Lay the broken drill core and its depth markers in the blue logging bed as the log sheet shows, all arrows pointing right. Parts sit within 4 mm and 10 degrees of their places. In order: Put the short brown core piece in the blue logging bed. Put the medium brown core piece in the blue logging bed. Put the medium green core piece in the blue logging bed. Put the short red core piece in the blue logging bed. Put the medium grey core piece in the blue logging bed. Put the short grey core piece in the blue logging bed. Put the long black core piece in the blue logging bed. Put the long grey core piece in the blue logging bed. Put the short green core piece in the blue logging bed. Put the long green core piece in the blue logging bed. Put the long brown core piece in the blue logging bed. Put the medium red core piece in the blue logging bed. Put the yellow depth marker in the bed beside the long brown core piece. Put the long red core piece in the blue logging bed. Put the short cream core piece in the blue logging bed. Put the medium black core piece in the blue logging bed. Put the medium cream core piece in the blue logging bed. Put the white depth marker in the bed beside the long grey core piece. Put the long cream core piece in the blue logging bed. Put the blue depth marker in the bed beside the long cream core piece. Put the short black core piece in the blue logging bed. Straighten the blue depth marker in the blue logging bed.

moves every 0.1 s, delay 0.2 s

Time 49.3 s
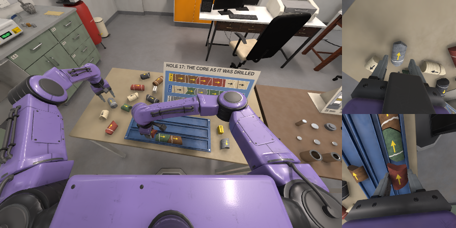C559 R470656310500600500486500401046e553586309 L391658374500600500579500561060e407564301 E500559

R503521499e502515496 L500523499
R502517499e500511497 L500517500
R501511499e500507498 L500509500
R500506500e500503499
R500502500e500501500
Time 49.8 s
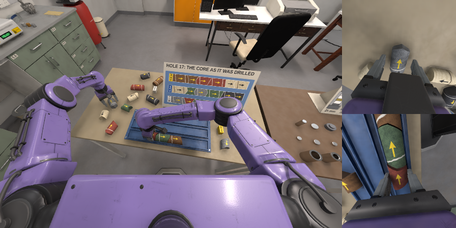C559 R471667310501600499486499401046e553592307 L391670373500600500580500560072e408573302 E500559

L500500500
hold
hold
hold
R500501499500500500514 L500499500500500501462
R500501499500500500513
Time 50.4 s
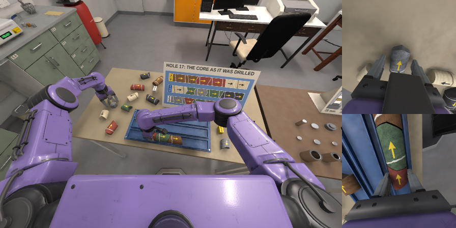C559 R471669310500600500486500401046e552593307 L391671373500600501580500560072e408574302 E500559

hold
hold
R500495500 L501495500
R501488500 L501487500
R501479500 L500475500
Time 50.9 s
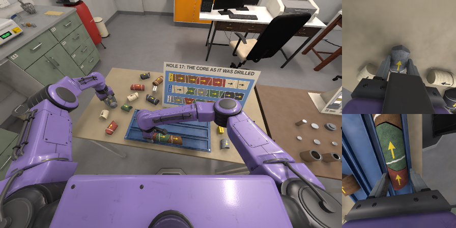C559 R471669310500600500486500401059e553593307 L391671373499600500580500560046e409573302 E500559

R501472500 L500466499
R505471499500501500500e507485504 L504463497500503500500
R512474498500505500500 L512468494500508500500
R528480497500512500500 L526475487499517500500
R548485495500520500500e547484503 L544481479499529500500
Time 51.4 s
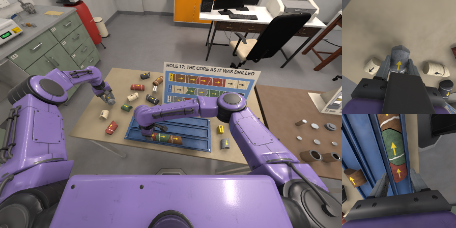C559 R472659310500600500485500401059e554588309 L392660373499600501581500559046e407564301 E500559

R565488494500527500500e563484499 L558485472499539500500
R574491492499530500500e570484493 L567487467500544500500e503464489
R577493492499532499500e572484486 L569490465499546500500
R576495492499532499500e570484479 L569492465499546500500
R576497492500533499500e572487470 L567495466499547500500
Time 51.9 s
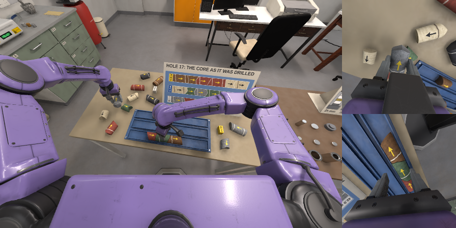C559 R496653308499600500453500412059e575581309 L413653363499600501599501512046e407547297 E500559

R576499492500532499500e570489462 L567497466499546500500
R577501491499533499500e568493453 L569498467499546499500
R577502492499532499500e564494445 L569499466499546499500
R577504492499533499500e559496437 L568501466500546500500
R576506492500532499500e553499429 L567503466500546500500
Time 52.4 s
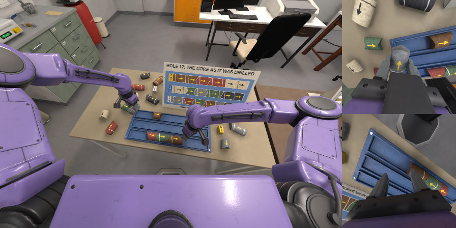C559 R530652305500600500416500446059e607576296 L444651348499600500582501443046e413538295 E500559

R576508492500532499500e545502423 L567505466500546500500
R576509491500532499500 L567507466499546500500
R572510492499531499500 L563508468499544500500
R564510493499527499500 L556508472500538500500
R551508495500521499500 L544506478500530499500
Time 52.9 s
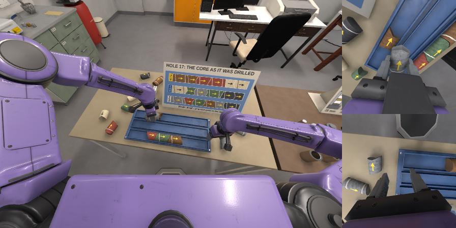C559 R563654302499600500400499492059e630575264 L474653334499600500524501403046e425538299 E500559

R536506496500515499500 L530504485500521499500
R520504498500509499500 L516502491499512499500
R509502499 L506501497
L501500499500501500500
hold
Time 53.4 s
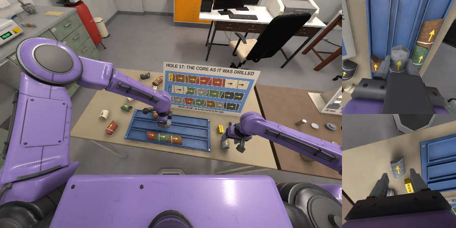C559 R581658301500600500402500519059e635575243 L490656326499600500486500401046e435541302 E500559

L500499500
Le497502501
hold
hold
hold
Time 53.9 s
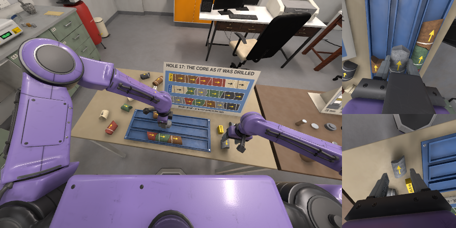C559 R581658301500600500402500519059e635575242 L490656326499600500486500401046e436542303 E500559

R500510499500500500514 L500508500500500499500
R500520499 L500517500
R500528499 L499525500
R500528500 L499525501
R500523499 L500522501
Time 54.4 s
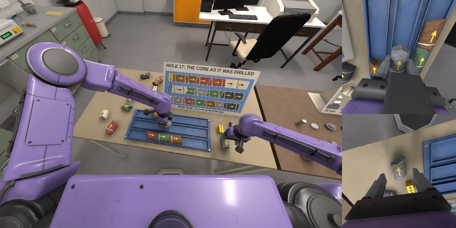C559 R582662301500600500402500519073e635576244 L490660326500600500486500401046e436544304 E500559

R500517499 L500517500
R500509499 L500510499
R500504500 L500505499
hold
hold
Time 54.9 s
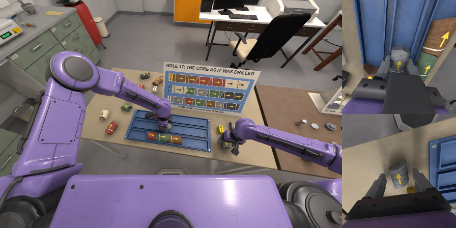C559 R582671301500600500402500519073e634577248 L490669326500600500486500401046e439550306 E500559

hold
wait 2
R500500500500500500462 L499500500499500500514
L499500500499500500512
hold
L500501499
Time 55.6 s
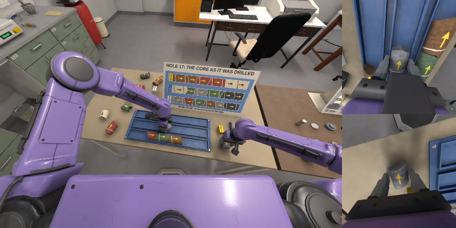C559 R582671301500600500402500519046e634577249 L490669326500600500486500401060e439550306 E500559

R500495499 L501496499
R500487499 L500489499
R500476500 L500479500e492488496
R499467500 L499473500e489484494
R495465500500497500500 L498471503500501500500e487485494
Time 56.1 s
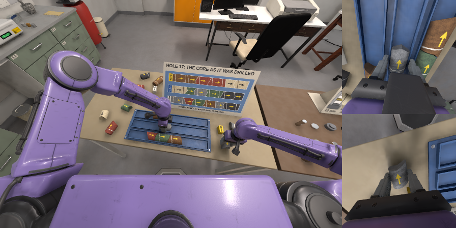C559 R581668300500600500402500519045e634576247 L490667326500600500486500401058e438549305 E500559

R489469500500492500500 L495474510500502500500e486488495
R476476502500481500500 L490479523500505500500e482497498
R460481503500469500500 L482485540500508500500e478508501
R446486504500458499500 L476490552500510500500e477517503
R439490504500452500500 L472494559500512500500e480523505
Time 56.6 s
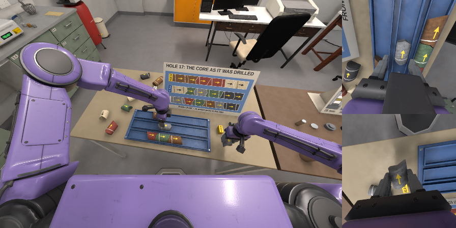C559 R576656301500600500400500505045e635575245 L488656331500600500482500402058e432544304 E500559

R437494504500450500500e478499567 L471497561500512500500
R437497503500450501500e470502567 L471500561500513500500
R437501503500450500500e464505567 L473504561501512500500
R437504504500450501500e456505564 L473507561501513500500
R440506503500453501500e455508555 L474510558501512500500
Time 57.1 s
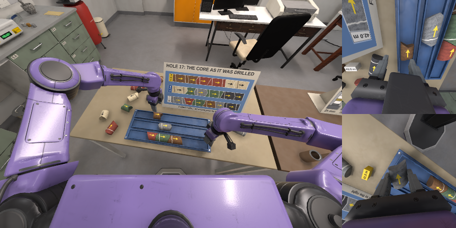C559 R553652302501600500418501442045e627575271 L477653354500600499466499406058e425554305 E500559

R446507503500458501500e458509544 L477511552501511500500
R458507502500467500500e465510532 L482510540501508500500
R472506501500477500500 L489508527502505500500
R485503500500487501500 L494504516502503501500
R494501500500494501500 L499502507
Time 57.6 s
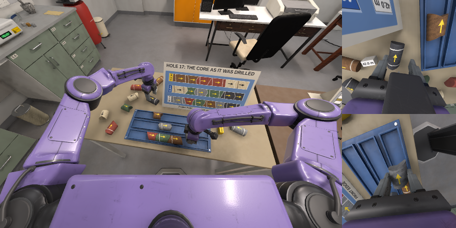C559 R526655302501600500478500403045e608578294 L465658379501600499449499414058e431571308 E500559

hold
hold
hold
hold
hold
